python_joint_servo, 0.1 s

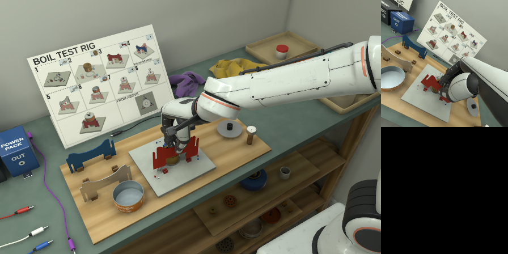R joints -33 -8 130 -46 31 52, 502 235 971, 4 5 -100, 100 6 4, 0, tips 22 57 176, 33 77 178, 9 74 178, -14 61 79, -31 59 72. Torso joints 463. Base. Camera -64 503 1629, 64 -35 -68, -49 -87 0
arm.servo_j([-0.570, -0.144, 2.270, -0.800, 0.543, 0.901])
arm.gripper.move(0.000)
arm.move_thumb(0.022, 0.057, 0.176)
arm.move_index(0.033, 0.077, 0.178)
arm.move_middle(0.009, 0.074, 0.178)
arm.move_ring(-0.014, 0.061, 0.079)
arm.move_little(-0.031, 0.059, 0.072)
torso.move(0.463)
base.move(0.000, 0.000, 0.000)

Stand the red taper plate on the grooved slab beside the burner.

arm.servo_j([-0.552, -0.141, 2.287, -0.770, 0.478, 0.843])
arm.move_thumb(0.023, 0.071, 0.173)
arm.move_index(0.032, 0.070, 0.175)
arm.move_middle(0.008, 0.067, 0.175)
arm.move_little(-0.030, 0.059, 0.072)
